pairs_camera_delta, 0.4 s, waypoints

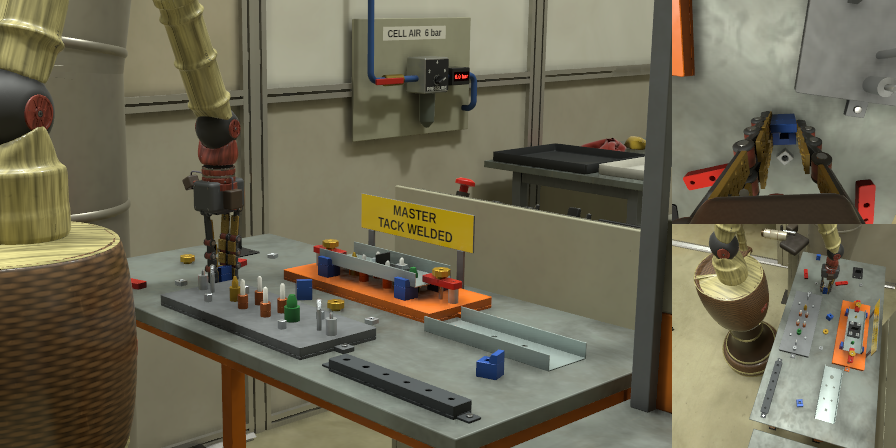R -222 91 2061, 0 98 20, -63 16 -76, 28. Base. Camera 530, 0 -98 -20

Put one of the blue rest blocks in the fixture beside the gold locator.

position x=+0 y=-55 z=-11 rotation rx=-0.1 ry=+0.0 rz=+0.1 grip=-8
